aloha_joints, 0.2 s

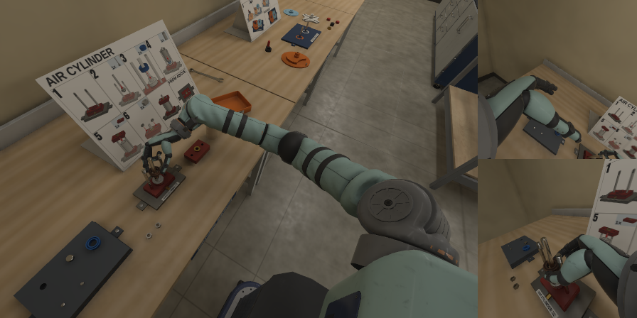R joints 50 44 -24 71 131 -79 25, 573 -163 88, -39 73 -56, 89 46 0, 15, tips 13 20 105, 13 58 105, 5 36 55. L joints 75 73 -26 134 -151 105 -65, 481 153 353, 52 -74 -43, -70 -66 28, 81, tips 13 10 103, 18 -89 104, 3 -89 105. Torso joints 231. Base. Camera 255 17 596, 24 -54 -81, -85 -52 10
[1.300, 1.270, -0.447, 2.341, -2.630, 1.834, -1.142, 1.00, 0.013, 0.010, 0.103, 0.018, -0.089, 0.104, 0.003, -0.089, 0.105, 0.870, 0.773, -0.412, 1.247, 2.293, -1.381, 0.436, 0.18, 0.013, 0.020, 0.105, 0.013, 0.058, 0.105, 0.005, 0.036, 0.055, 0.231, 0.000, 0.000, 0.000]

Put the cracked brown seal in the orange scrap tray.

[1.300, 1.270, -0.448, 2.341, -2.630, 1.834, -1.142, 1.00, 0.013, 0.010, 0.103, 0.018, -0.089, 0.104, 0.003, -0.089, 0.105, 0.922, 0.824, -0.413, 1.298, 2.324, -1.401, 0.533, 0.00, 0.014, 0.030, 0.102, 0.014, 0.047, 0.102, 0.005, 0.036, 0.053, 0.231, 0.000, 0.000, 0.000]
